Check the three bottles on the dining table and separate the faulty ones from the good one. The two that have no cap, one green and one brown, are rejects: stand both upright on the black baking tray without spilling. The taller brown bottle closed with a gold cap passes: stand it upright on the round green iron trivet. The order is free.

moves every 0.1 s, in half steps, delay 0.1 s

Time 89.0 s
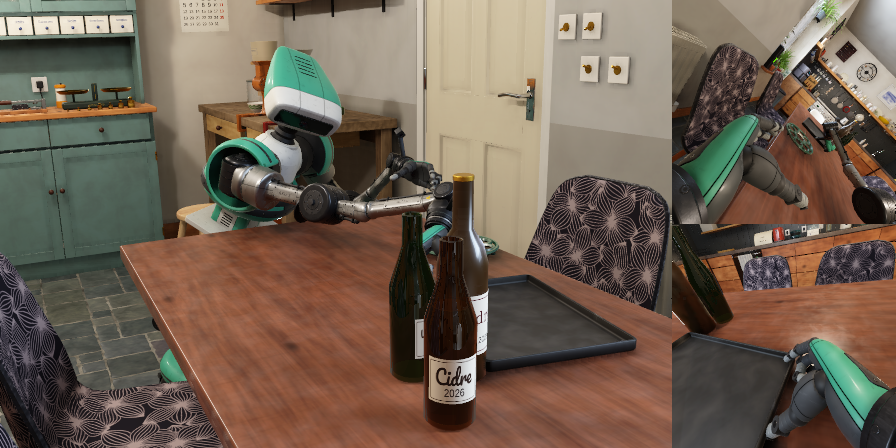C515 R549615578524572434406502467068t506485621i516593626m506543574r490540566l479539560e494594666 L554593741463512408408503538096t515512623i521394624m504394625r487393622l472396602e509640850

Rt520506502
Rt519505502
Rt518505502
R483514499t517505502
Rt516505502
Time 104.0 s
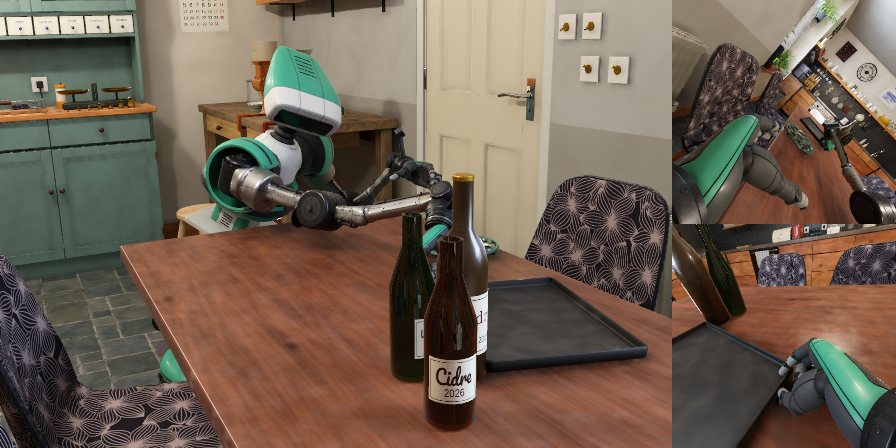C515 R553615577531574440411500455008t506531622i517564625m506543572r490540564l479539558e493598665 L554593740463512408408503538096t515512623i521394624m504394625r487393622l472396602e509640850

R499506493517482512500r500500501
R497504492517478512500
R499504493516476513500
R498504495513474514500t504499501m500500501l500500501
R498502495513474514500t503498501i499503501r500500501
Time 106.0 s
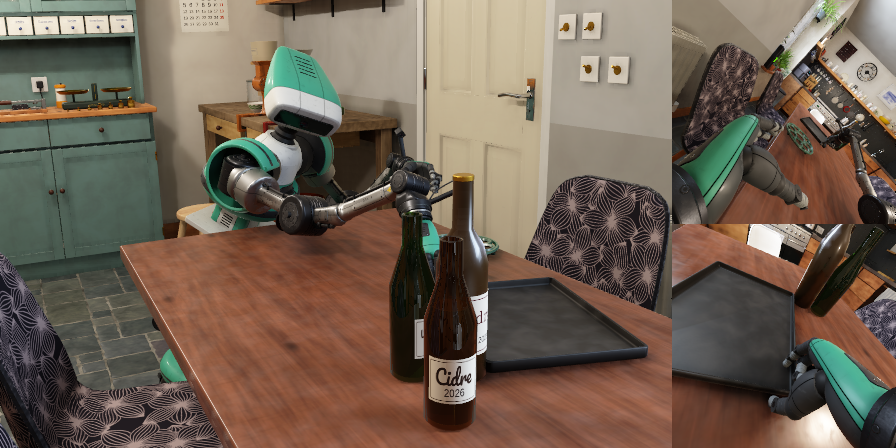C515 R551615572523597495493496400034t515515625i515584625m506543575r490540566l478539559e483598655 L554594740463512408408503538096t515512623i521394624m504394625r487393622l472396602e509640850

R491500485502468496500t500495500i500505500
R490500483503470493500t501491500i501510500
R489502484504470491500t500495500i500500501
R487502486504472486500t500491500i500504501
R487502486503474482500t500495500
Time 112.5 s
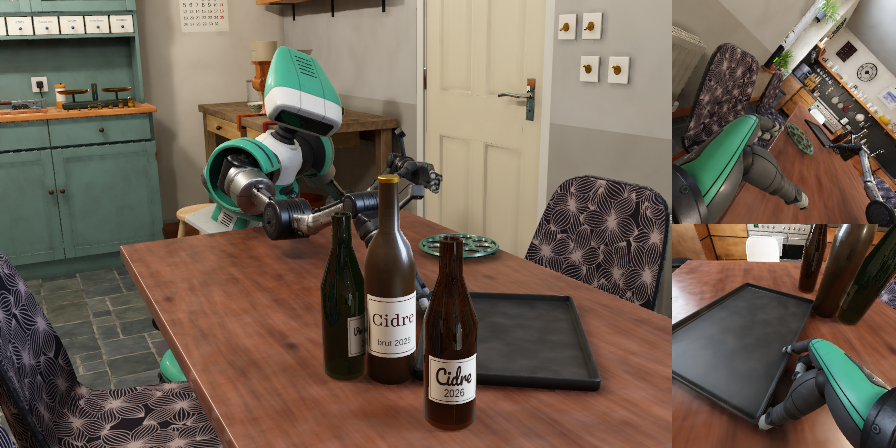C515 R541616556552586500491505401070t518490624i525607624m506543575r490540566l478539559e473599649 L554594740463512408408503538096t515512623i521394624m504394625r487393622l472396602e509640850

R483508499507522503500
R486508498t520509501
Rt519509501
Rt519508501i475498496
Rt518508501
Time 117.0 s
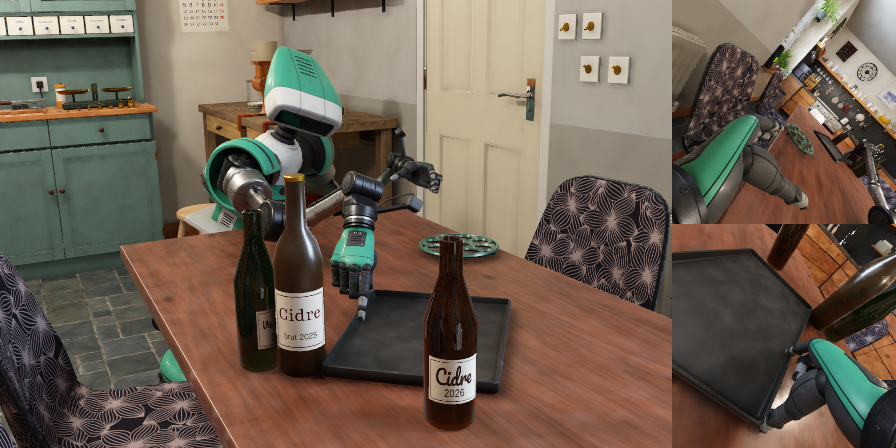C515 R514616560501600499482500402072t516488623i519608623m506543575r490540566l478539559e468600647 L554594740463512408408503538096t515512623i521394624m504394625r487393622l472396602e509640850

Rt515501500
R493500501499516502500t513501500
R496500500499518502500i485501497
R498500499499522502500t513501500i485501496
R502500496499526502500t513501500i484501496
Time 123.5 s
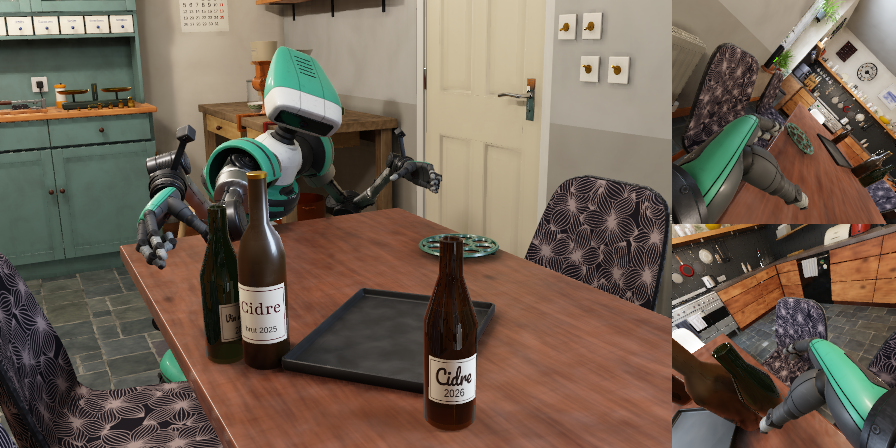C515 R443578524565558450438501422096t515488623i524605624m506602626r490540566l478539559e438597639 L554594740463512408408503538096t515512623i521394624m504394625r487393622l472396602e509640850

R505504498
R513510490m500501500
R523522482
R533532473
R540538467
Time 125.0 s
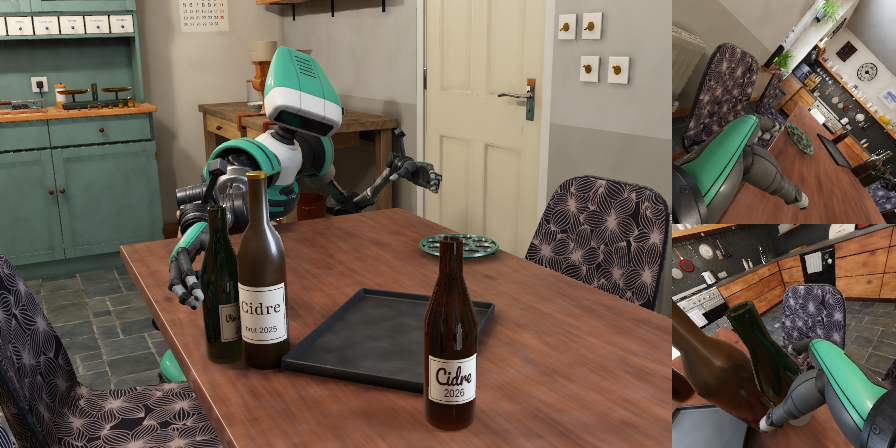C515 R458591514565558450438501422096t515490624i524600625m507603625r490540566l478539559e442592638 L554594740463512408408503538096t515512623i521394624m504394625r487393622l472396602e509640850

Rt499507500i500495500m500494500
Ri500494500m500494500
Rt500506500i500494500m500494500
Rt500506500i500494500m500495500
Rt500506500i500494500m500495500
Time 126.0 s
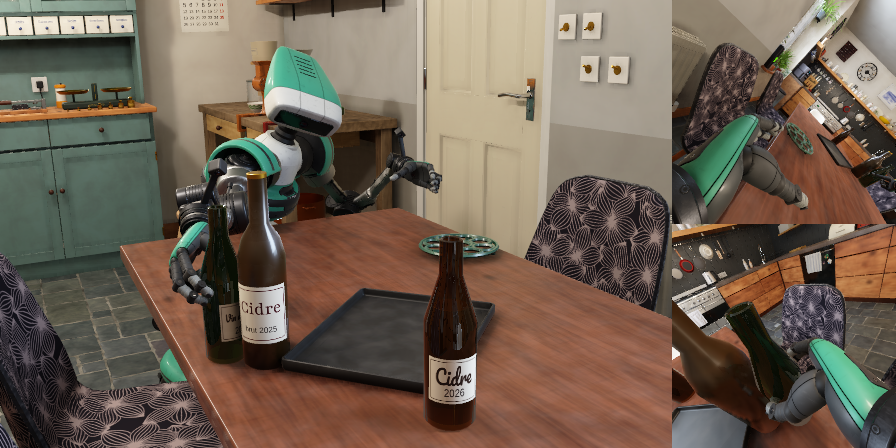C515 R457591514564558450438501422062t515508624i524582625m506586625r490540566l478539559e442592638 L554594740463512408408503538096t515512623i521394624m504394625r487393622l472396602e509640850

Rt500500501i500501500m500495500
Rt500501500i500499500m500500501
Rt501516499i499490500m500493499r500500499l501500499
Rt502531495i499484498m500486497r500500497l501500497
Rt503539491i498480497m499481495
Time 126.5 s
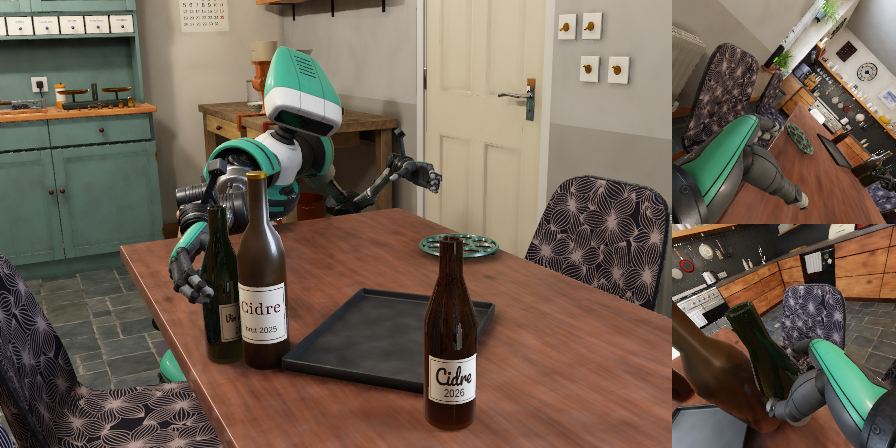C515 R458591514565558450438501422058t515510624i524582625m507583625r490540565l479539559e442592638 L554594740463512408408503538096t515512623i521394624m504394625r487393622l472396602e509640850

Rr500500497
R497492501t503538490i498479496m499480495r500500497l500500498
R495482502l500500498
R489466506t503537491r500500497l500501498
R484450513
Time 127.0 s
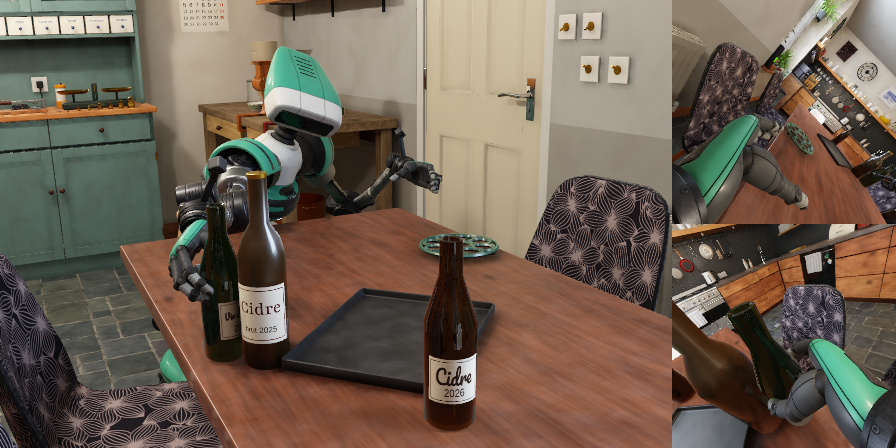C515 R457589514564558450438502422055t514512624i523581625m506583625r490540561l479540555e442591638 L554594740463512408408503538096t515512623i521394624m504394625r487393622l472396602e509640850

R479440517r500501497l500501498
R479438519
R479444517
R482452516t505537491i499481497r499501498l500501498
R488468512
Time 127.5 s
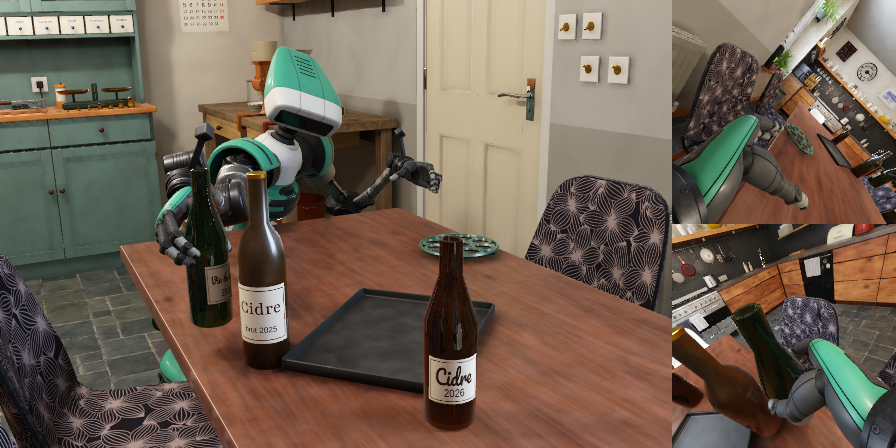C515 R452575518564558450438501422054t514513624i523580625m506582625r490541558l479541552e440587638 L554594740463512408408503538096t515512623i521394624m504394625r487393622l472396602e509640850

hold
Rr500502499
hold
hold
hold
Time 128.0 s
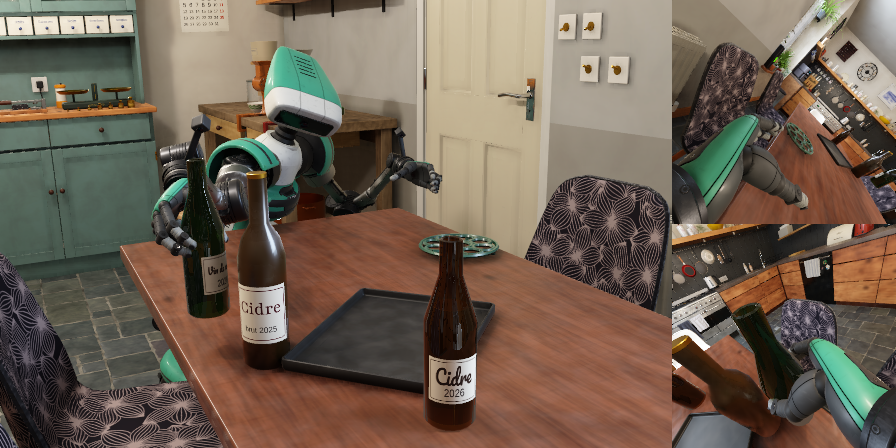C515 R451573519565558450438501421054t514513624i523580625m506582625r490543556l478542551e440585638 L554594740463512408408503538096t515512623i521394624m504394625r487393622l472396602e509640850

hold
R499494502
hold
hold
hold
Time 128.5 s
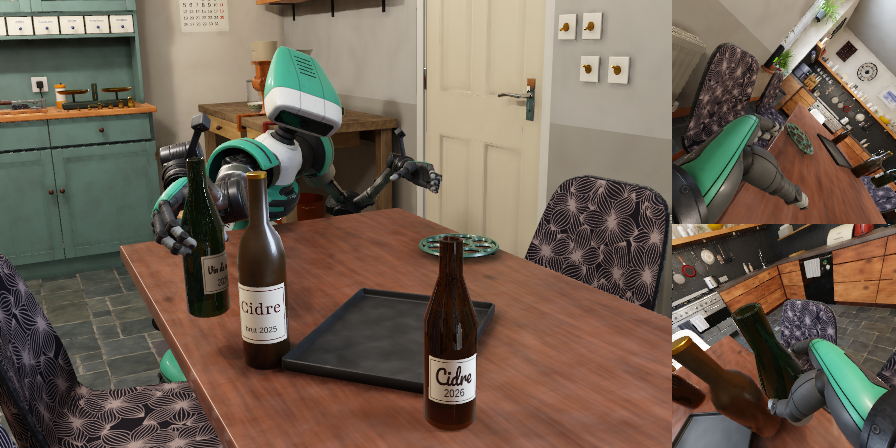C515 R451573519565558450438501421054t514513624i523580625m506582625r490543556l478542551e440585638 L554594740463512408408503538096t515512623i521394624m504394625r487393622l472396602e509640850

R504492511
R512486523497498501500
R522480536
R529476543500496500500
R543472551503494499500
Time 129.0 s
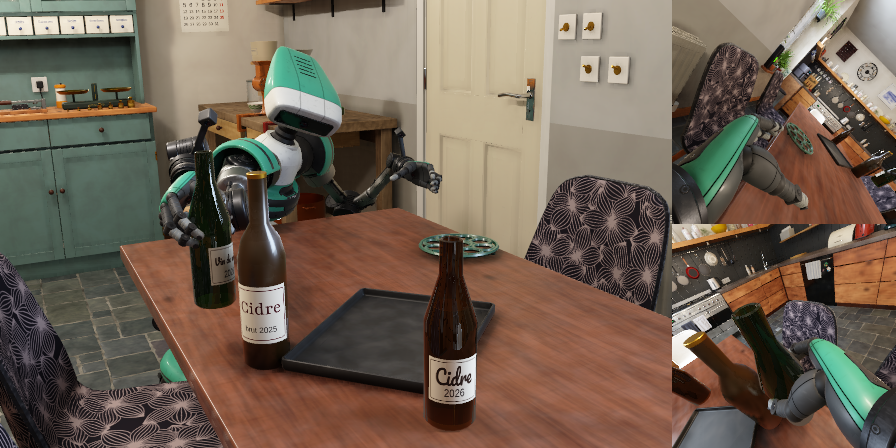C515 R454570524565557450439500421053t514513624i523580625m506582625r490543556l478542551e441591638 L554594740463512408408503538096t515512623i521394624m504394625r487393622l472396602e509640850

R559470556500492500500
R577476549500492500500
R592484535500492500500
R598494514
R600504495500494500500
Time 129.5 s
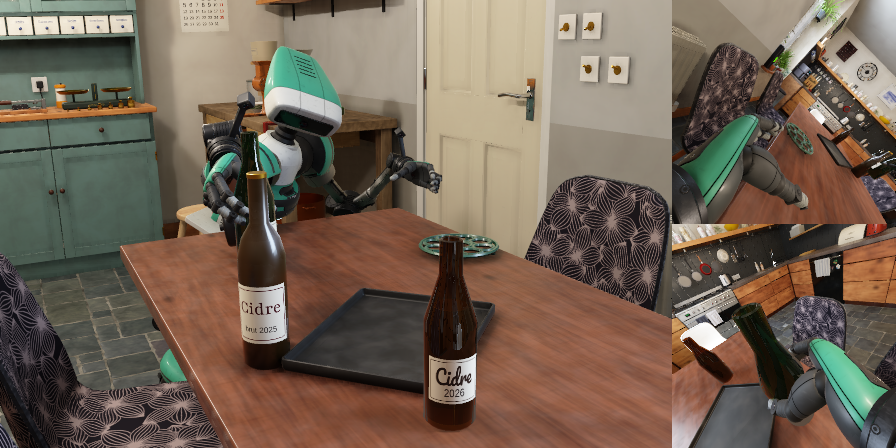C515 R472565537567558454443500418053t514513624i523580625m506582625r490543556l478542551e449598640 L554594740463512408408503538096t515512623i521394624m504394625r487393622l472396602e509640850

R599512484
R596516478501496498500
R596518478500496500500
R595518482498496499500
R598516490498496499500
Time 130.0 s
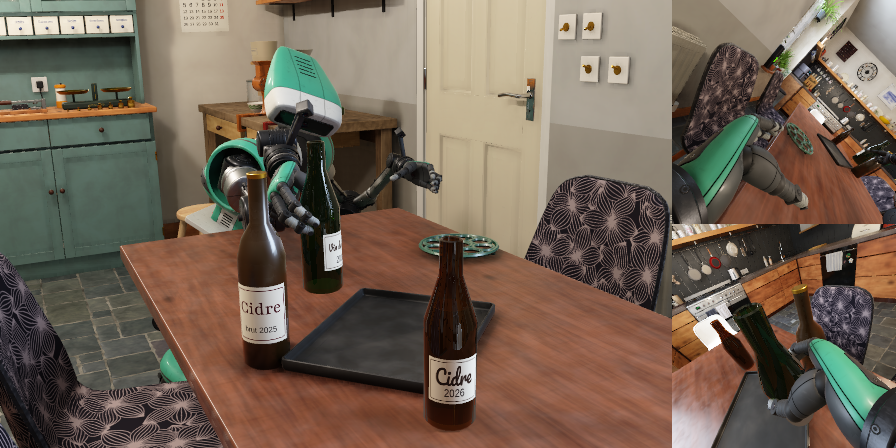C515 R499570533569558457447501415053t514513624i523580625m506582625r490543556l478542551e459593642 L554594740463512408408503538096t515512623i521394624m504394625r487393622l472396602e509640850

R599516497
R598514510500496500500
R597516518500494500500
R585526519
R570540519498496499500
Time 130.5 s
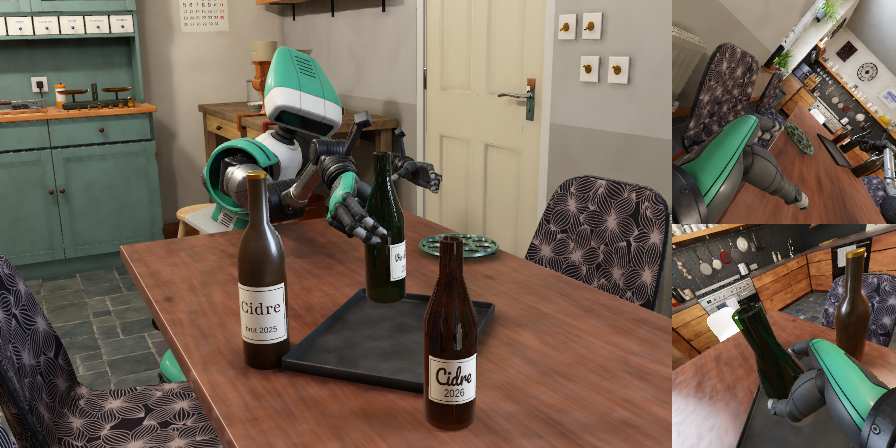C515 R525575536571558460450501413053t514513624i523580625m506582625r490543556l478542551e470587646 L554594740463512408408503538096t515512623i521394624m504394625r487393622l472396602e509640850

R548548514
R526548509
R511538505t506537491
R501528503
R499520502
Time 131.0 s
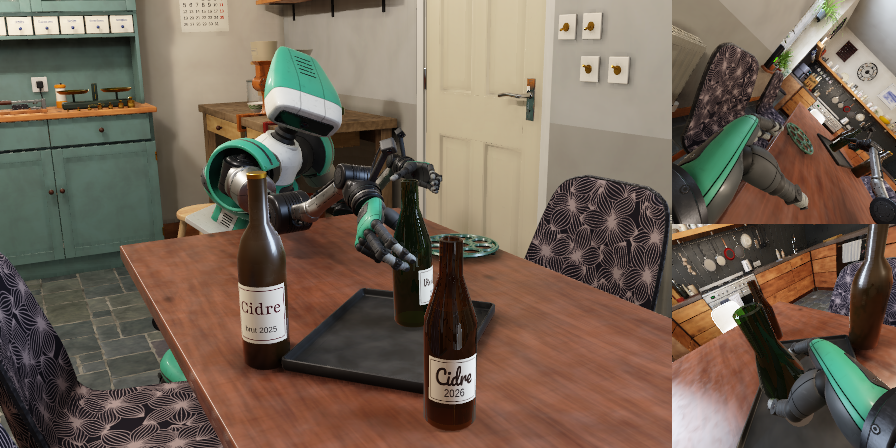C515 R535588539571558460451500413053t515513624i523580625m506582625r490543556l478542551e473594648 L554594740463512408408503538096t515512623i521394624m504394625r487393622l472396602e509640850

R499514502
R499512502502498501500t502537490
hold
hold
hold
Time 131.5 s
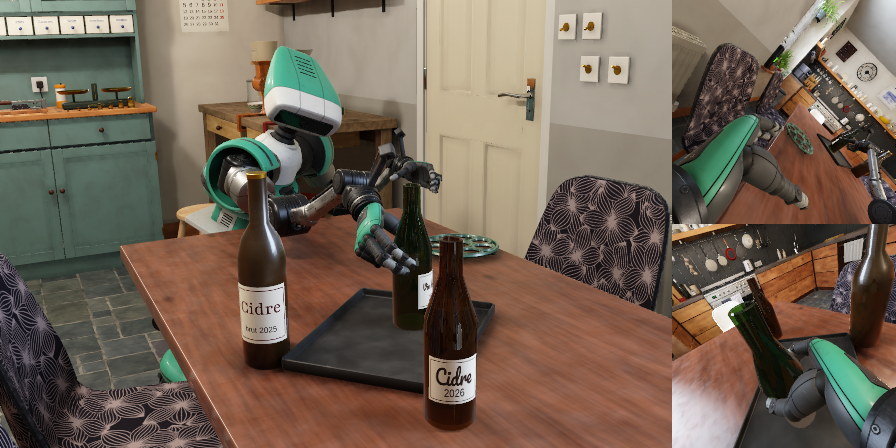C515 R535589539572557460452500412053t517513624i524580625m507582625r490543556l478542551e473597648 L554594740463512408408503538096t515512623i521394624m504394625r487393622l472396602e509640850

R501512498t500519497i499490499m499490498
Rt500499500i500499500m500499500
Ri500501500m500501500
Rt500499500i500502500m500502500
R500504500t499499500i500502500m500502500
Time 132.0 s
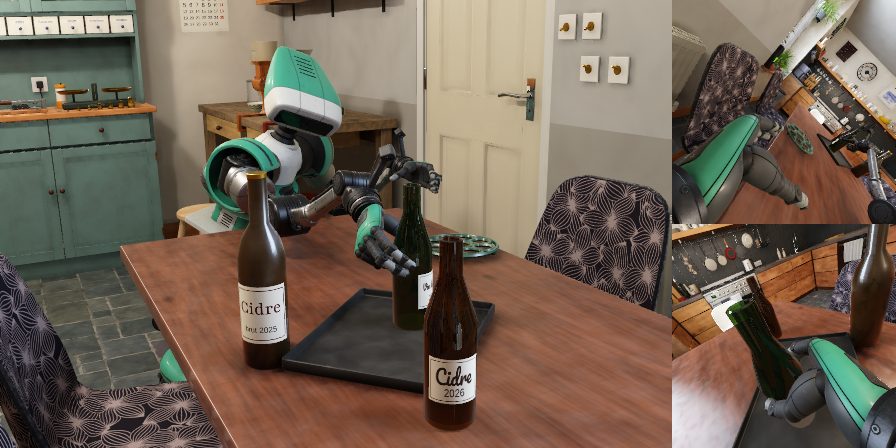C515 R535590539572558461452500412057t518510624i524581625m507583625r490543556l478542551e473597648 L554594740463512408408503538096t515512623i521394624m504394625r487393622l472396602e509640850

Rt499498500i500503500m500503500
R497494501t499492500i500508500m500508500r500498504l500499503
R498496499t498488500i499513500m500513500
R500496500t498485500i499516500m500516500r500498507l501498506
R499494502t499485499i499512500m500514500
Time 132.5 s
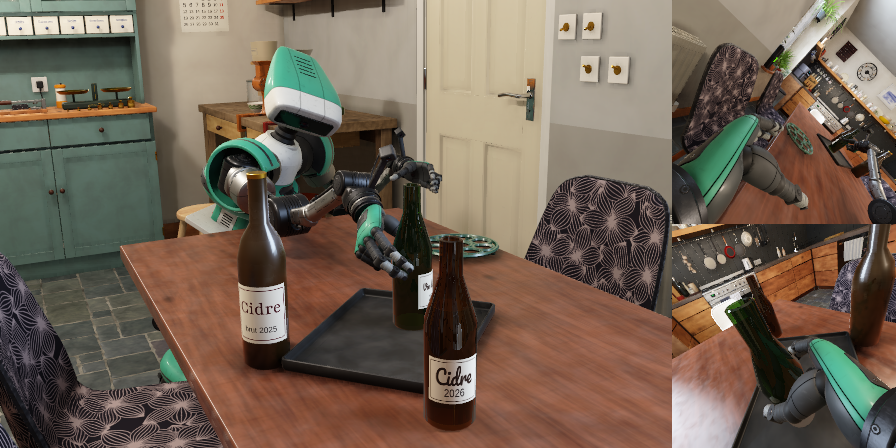C515 R535590539572558461452501412078t516501624i524593626m507595625r490541559l478541554e473596648 L554594740463512408408503538096t515512623i521394624m504394625r487393622l472396602e509640850

R491486505l500500503
R482474512t500495499i500505499r500500502l500500502
R470458520r500500502l500500502
R461442525r500500502l501499502
R452430530r500500502
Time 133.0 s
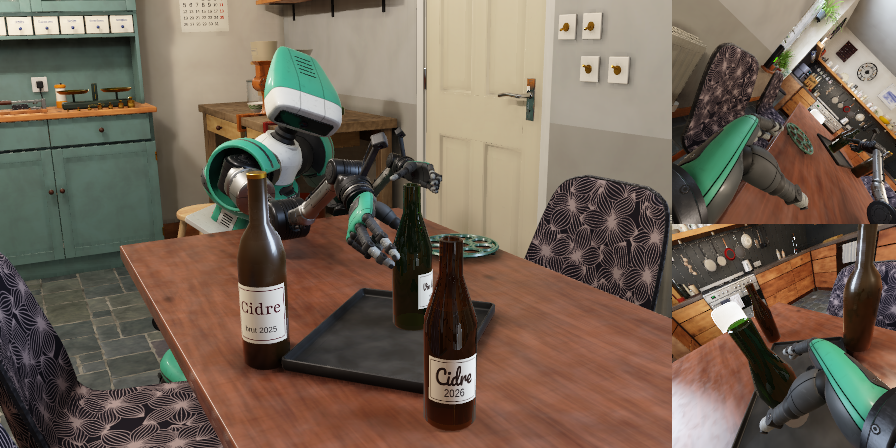C515 R530583542572558461452501413096t515488623i523605625m507606625r490541565l478540559e472598648 L554594740463512408408503538096t515512623i521394624m504394625r487393622l472396602e509640850

R444420533500500500500
R436420531501502498500
R427428523499504497500
R415444505497508497500
R405462487494514493500
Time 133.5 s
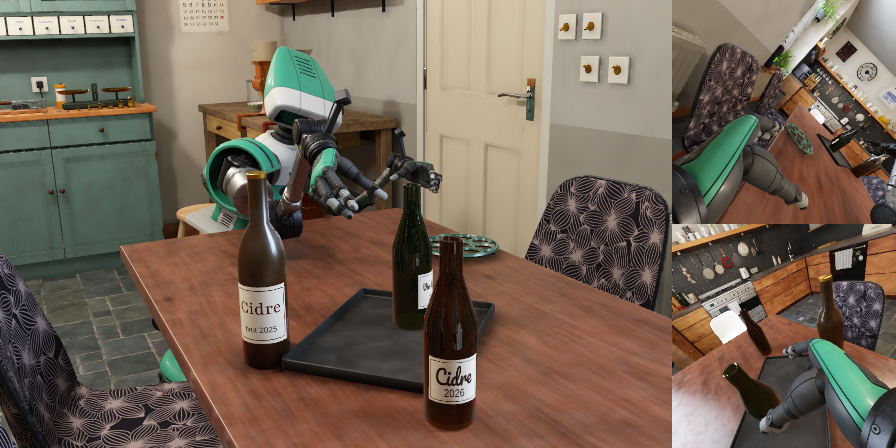C515 R513564548571556458449500414096t515488623i523605625m507606625r490541566l479539560e468598646 L554594740463512408408503538096t515512623i521394624m504394625r487393622l472396602e509640850

R401474477494516493500
R401482472492518492500
R401488466492518492500
R403496462492520492500
R405504457492520492500
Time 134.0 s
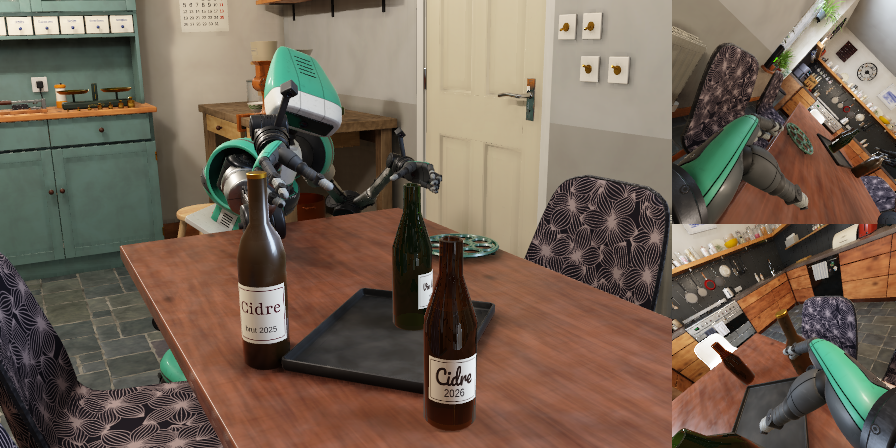C515 R487558538568549445437500423096t515488623i523605625m507606625r490541566l479539560e459598643 L554594740463512408408503538096t515512623i521394624m504394625r487393622l472396602e509640850

R409510454491520492500
R417512455491520492500e466502494
R428514460492518492500
R446512468493514495500
R464510478497510497500
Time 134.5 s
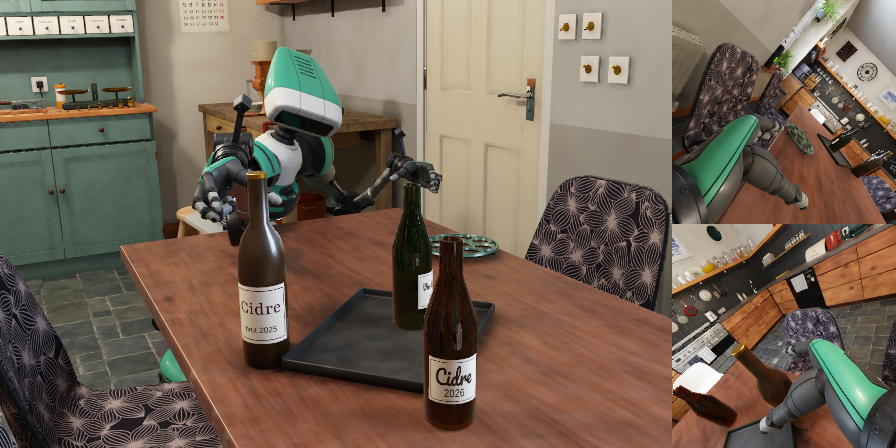C515 R465561525561539431425501434096t515488623i523605625m507606625r490541566l479539560e451598640 L554594740463512408408503538096t515512623i521394624m504394625r487393622l472396602e509640850

R481504489499506497500
R493500497
hold
hold
hold
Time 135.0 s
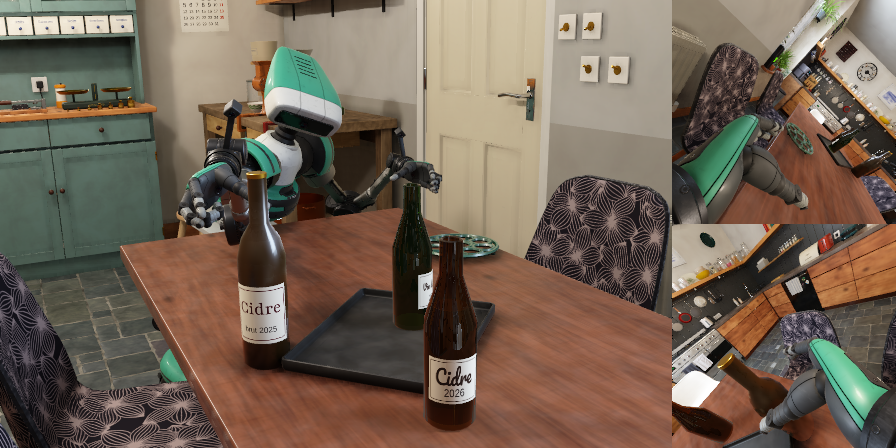C515 R462562522559538428422501437096t515488623i523605625m507606625r490541566l479539560e449597640 L554594740463512408408503538096t515512623i521394624m504394625r487393622l472396602e509640850

hold
R500500500
hold
R500500500
hold
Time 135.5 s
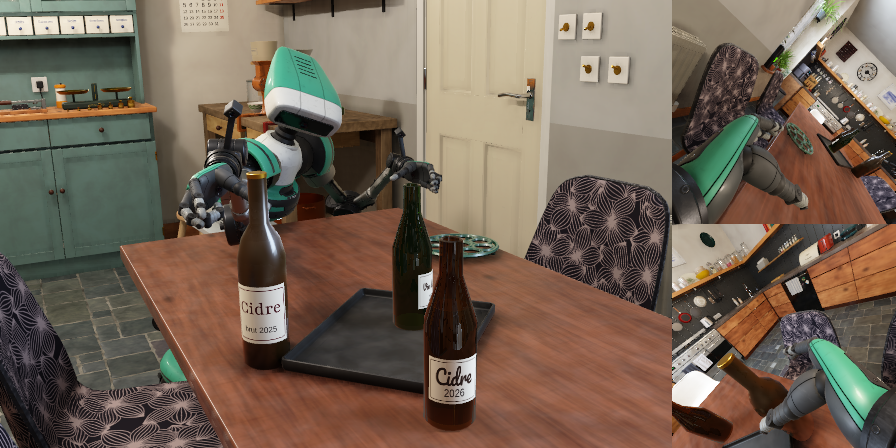C515 R462562522559538428422501437096t515488623i523605625m507606625r490541566l479539560e449597640 L554594740463512408408503538096t515512623i521394624m504394625r487393622l472396602e509640850

hold
R504508495
R509518489
R515528480
R519536476
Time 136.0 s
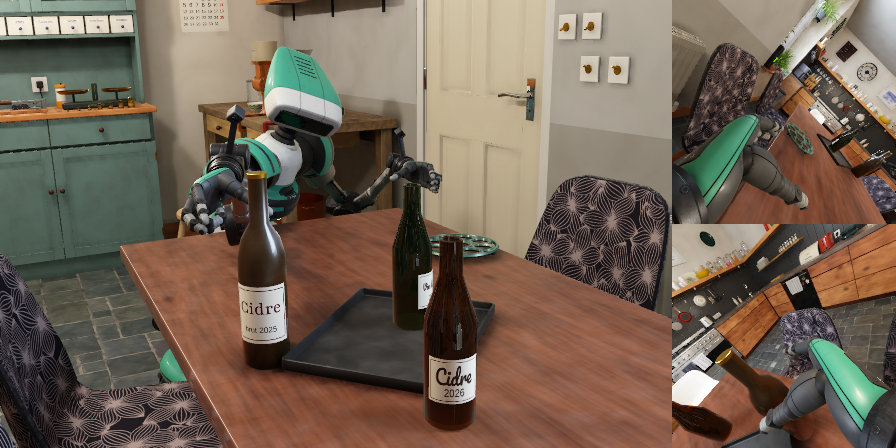C515 R463565521559538428422501437096t515488623i523605625m507606625r490541566l479539560e450598640 L554594740463512408408503538096t515512623i521394624m504394625r487393622l472396602e509640850

R526548470
R528556464
R526554465
R522546470
R518534477
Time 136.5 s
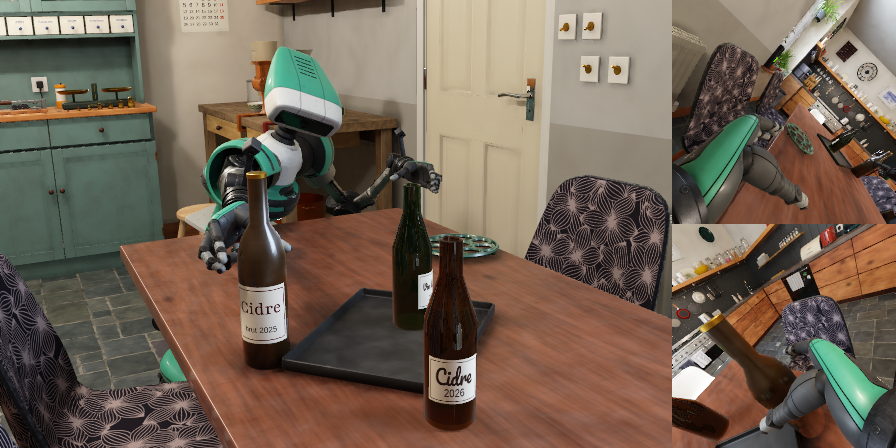C515 R471579512559538429422501437096t515488623i523605625m507606625r490541566l479539560e451596640 L554594740463512408408503538096t515512623i521394624m504394625r487393622l472396602e509640850

R513524484
R506512492
R501504498
hold
Rt500502501i500497501m500497500
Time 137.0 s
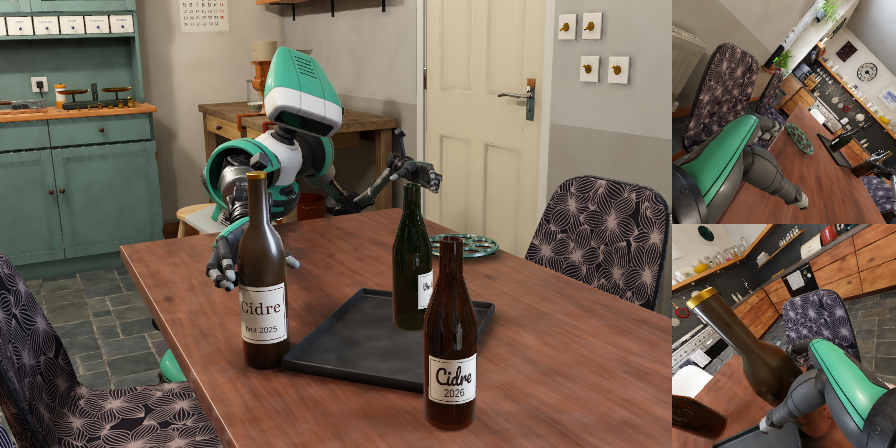C515 R474583510559538428422501437096t515488623i523605625m507606625r490541566l479539560e452592640 L554594740463512408408503538096t515512623i521394624m504394625r487393622l472396602e509640850

Rt500505501i500495501m500495500
Ri500495500m500495500
Rt500507501i500498500m500495500
Rm500495500
Ri501507498m500495500
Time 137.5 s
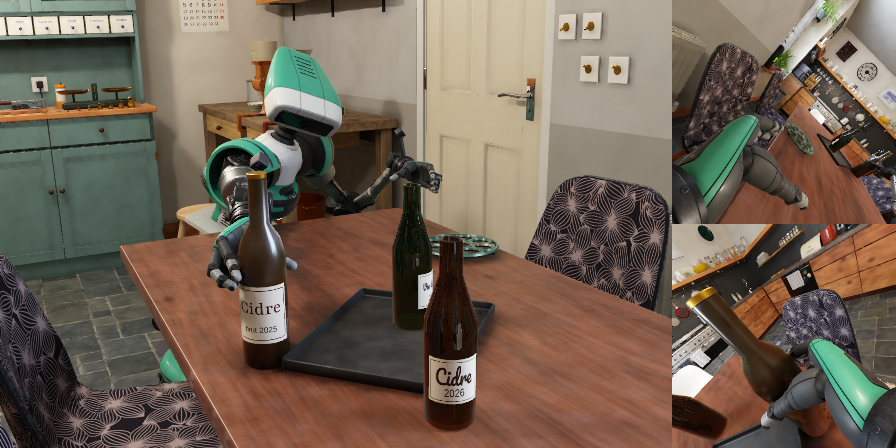C515 R474583510559538428422501437089t515494624i523596627m507599625r490541566l479539560e452592640 L554594740463512408408503538096t515512623i521394624m504394625r487393622l472396602e509640850

Rm500495500
Rm500495500
Rt500500499i500504499m500495500
Rt500503499i500503499m500495500
Rt500504500m500495500
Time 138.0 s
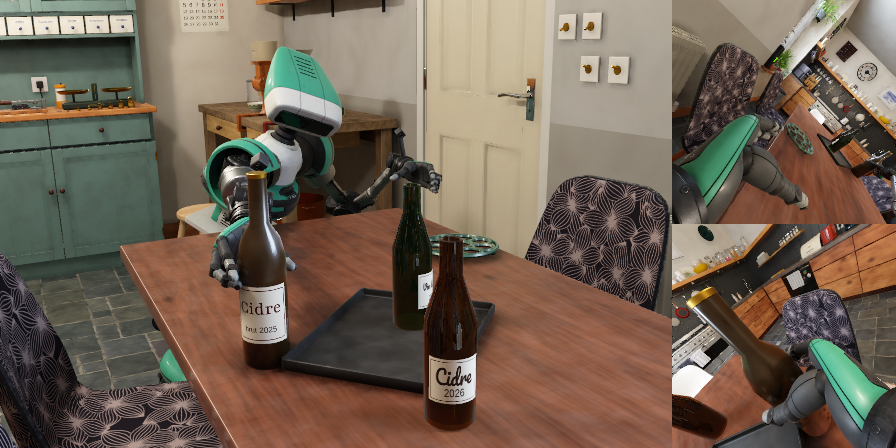C515 R474583510559538428422501437085t515497625i524602626m507591625r490541566l479539560e452592640 L554594740463512408408503538096t515512623i521394624m504394625r487393622l472396602e509640850

Rt500505500m500495500
Rt500506500m499500500
Rm500501500
Rt500505500
Rt500505500i500496501m500496500
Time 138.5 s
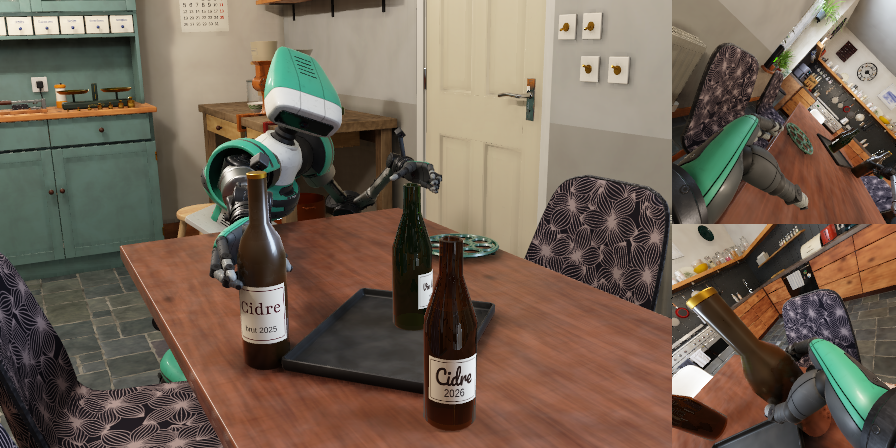C515 R474583510559538428422501437078t515505624i524604625m506590625r490541566l479539560e452592640 L554594740463512408408503538096t515512623i521394624m504394625r487393622l472396602e509640850

Rt501520499i499489503m500489499r500500498l500501498
Rt502534495i499482503m499482497r500500497l500500497
Rt502537494i499482503m499480497l501500497
Rt503537493i499486501m499477496r500500497l501500497
Rt503538492i500488500r500500497
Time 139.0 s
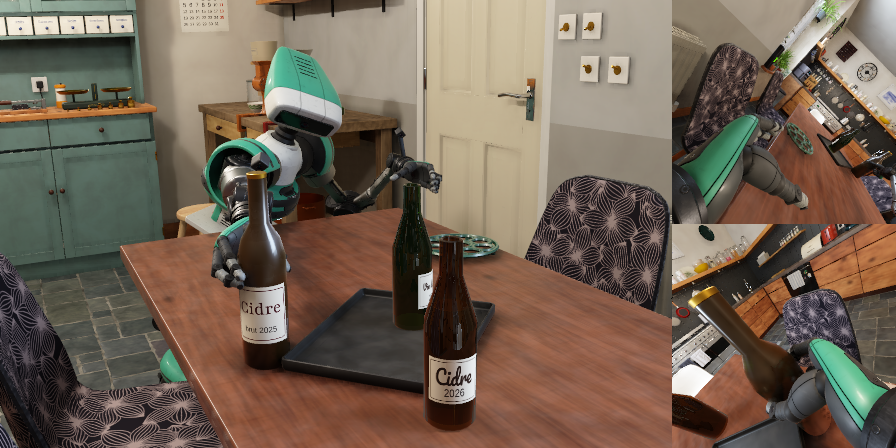C515 R474583510559538429423501437067t515508625i523592628m506589625r490540563l479539557e452592640 L554594740463512408408503538096t515512623i521394624m504394625r487393622l472396602e509640850

Rl500500498
Ri500491500r500500497l500500498
R497498501
R497488501r500501497l500501498
R497478503
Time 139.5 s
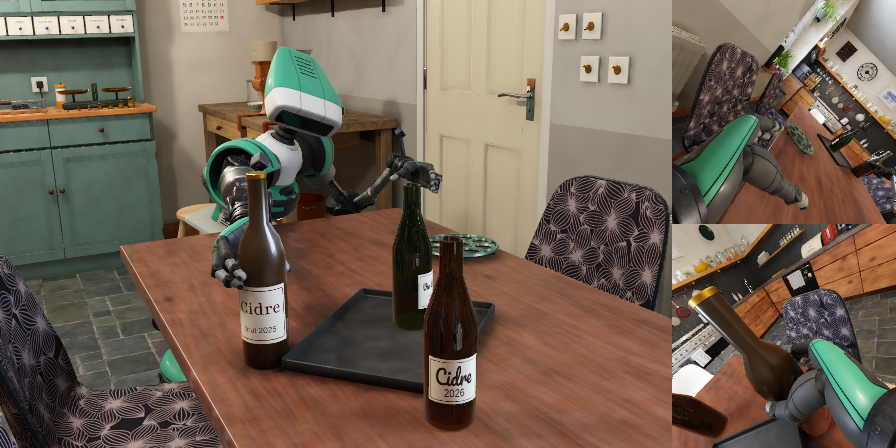C515 R474583510559538429423501437066t515509625i523589627m506589625r490540559l479539553e452592640 L554594740463512408408503538096t515512623i521394624m504394625r487393622l472396602e509640850

R496462509
R496446520m501476495r499501498l500501499
R496440535
R493446547t509537492r500501499l500501499
R494458543
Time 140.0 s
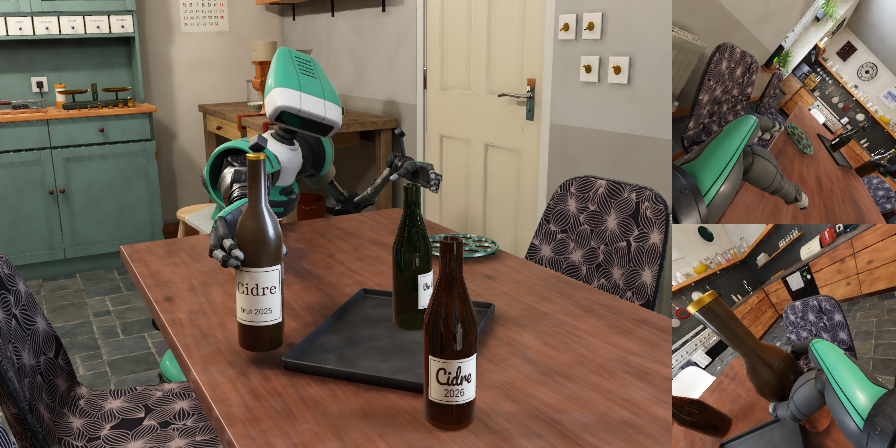C515 R473575514559538429422502437066t510509624i522589627m506590626r490542556l478541552e453594640 L554593740463512408408503538096t515512623i521394624m504394625r487393622l472396602e509640850

R496470533
R498480521
Rt509538492r499501499
hold
hold
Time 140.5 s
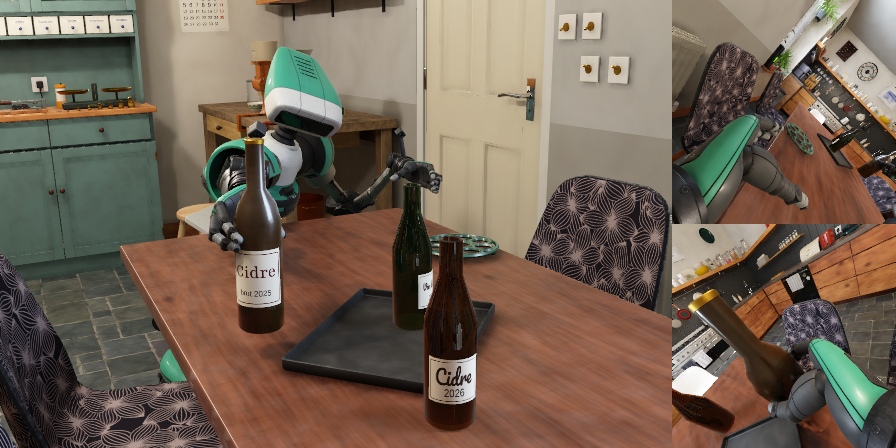C515 R472571519559538429422502437066t512509624i522589627m506590626r490543556l478542551e453599641 L554594740463513408408503538096t515512623i521394624m504394625r487393622l472396602e509640850

hold
R498488506
R497486507
R496482509
Rt509538492i500492501m500476495
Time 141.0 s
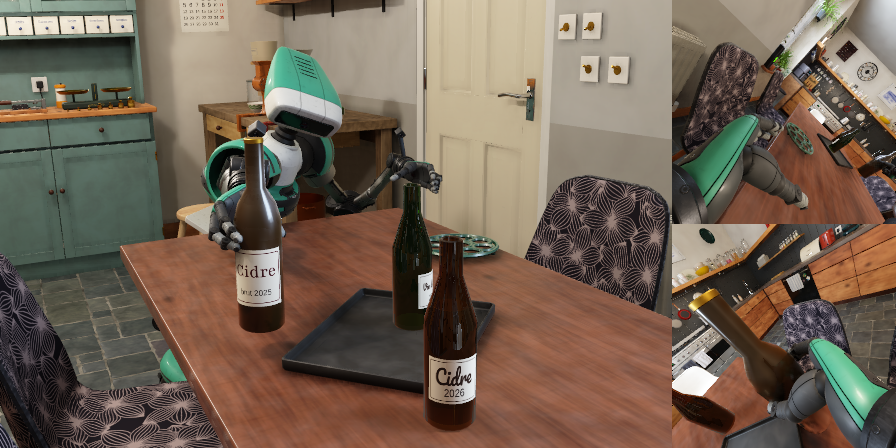C515 R472571519559538429422502437066t513509625i522590627m506589626r489543556l478542551e453599641 L554594740463513408408503538096t515512623i521394624m504394625r487393622l472396602e509640850

hold
hold
R498488506 L498496504
R495474507498500499500e499482502 L498482506e497482503
R492452508e499458506 L495462507499500497500e493460506
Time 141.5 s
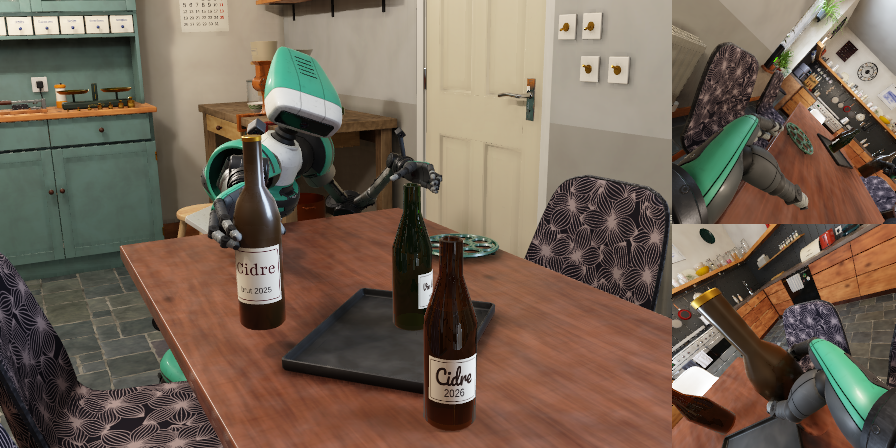C515 R472570519559538429422501437066t514509625i522590627m505589626r489543556l478542551e453599641 L554593740463512408408503538096t515512623i521394624m504394625r487393622l472396602e509640850

R490434509496500498500e500438511 L495446507e491442507
R492432509e500430511 L495444507e489438504
R499440506e498430510 L498448504e488440503
R505450504e497434512 L501458503e486444503
R505462504e495440511 L503468503e481448503
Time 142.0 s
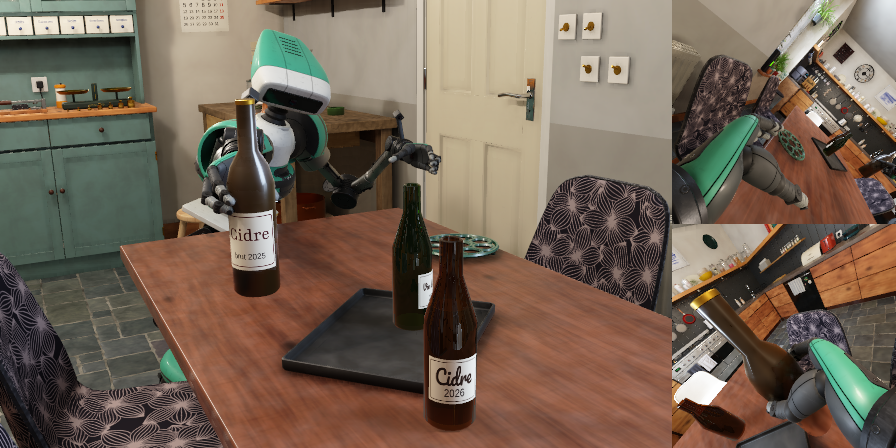C515 R470557520559537428422502437066t514509625i522590627m505589625r489543556l478542551e453584643 L553580740463513408408504538096t515512623i521394624m504394625r487393622l472396602e507626850

R503474503e494452513 L503484503e477454503
R503490503501500503500 L503500503499500502500
hold
hold
hold
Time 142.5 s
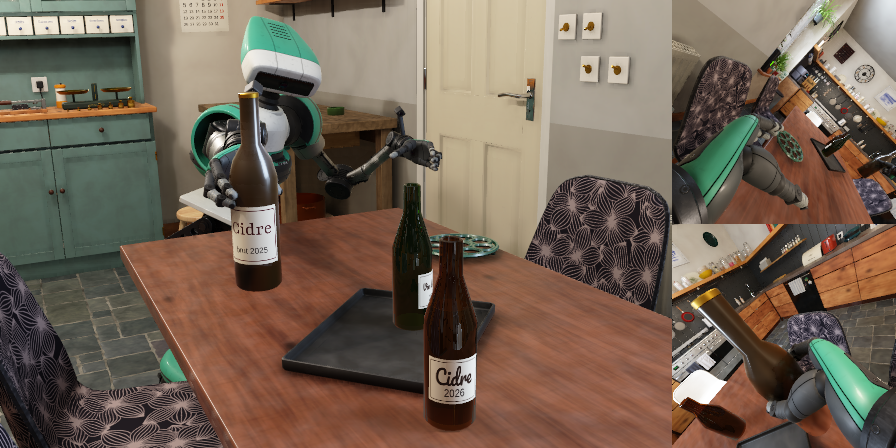C515 R472555519559539429422501437066t514509625i522590627m505589625r489543556l478542551e452574646 L554578740462512408408503538096t515512623i521394624m504394625r487393622l472396602e503618851

hold
R504484517498498499500
R515488526498496499500 L498496504
R530492537500494500500
R539490545500492500500
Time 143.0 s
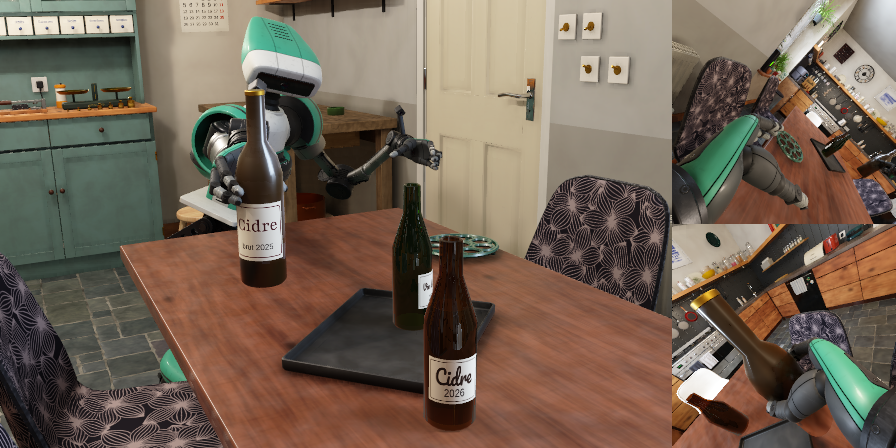C515 R474554522560538430424501435066t514509625i522590627m505589625r489543556l478542551e453577646 L554577740462512408408504538096t515512623i521394624m504394625r487393622l472396602e503618851

R552488557498488499500 L498496506500500500500
R560488567498486499500 L498496506
R569490573500486500500
R575492574500484500500
R578492571500484500500
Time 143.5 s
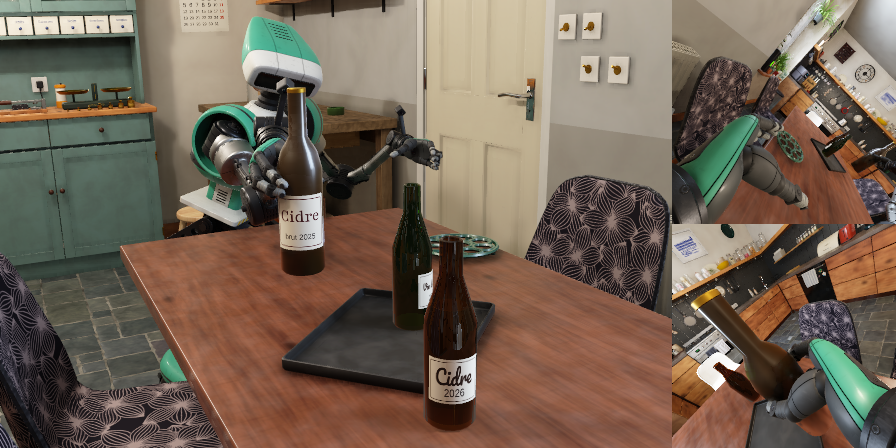C515 R490554538567538437431501428066t515509625i522590627m505589625r489543556l478542551e460588653 L554577740462512408408503538096t515512623i521394624m504394625r487393622l472396602e503617851

R578494571500484500500
R579494569498484499500
R583496566498484499500
R585498561500484500500t506537492i500490500
R586500557500484500500
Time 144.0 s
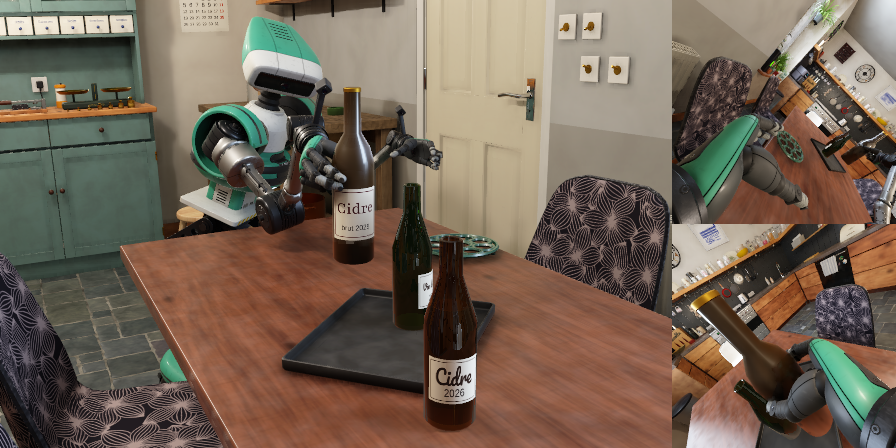C515 R512556556575538447442501419066t515509625i522590627m505589625r489543556l478542551e468596661 L554577740462512408408503538096t515512623i521394624m504394625r487393622l472396602e504617851

R588500553499484497500
R589502551499486497500
R589504547500486500500
R590506543500486500500
R590508543498486499500
